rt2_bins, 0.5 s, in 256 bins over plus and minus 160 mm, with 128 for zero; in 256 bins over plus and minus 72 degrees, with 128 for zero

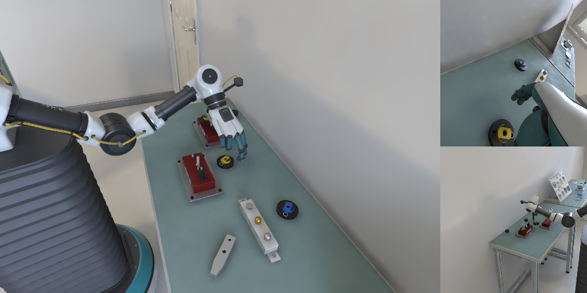R 584 -284 63, 0 0 -100, 8 -100 0, 80, tips 15 -1 124, 24 94 126, 6 94 125, -10 40 66, -21 39 60. Base. Camera 251 -796 548, 39 68 -62, 87 -50 0

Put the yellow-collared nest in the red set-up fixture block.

0 124 131 120 128 128 128 43 128 128 128 128 128 128 128 128 128 128 128 128 128 128 128 128 128 128
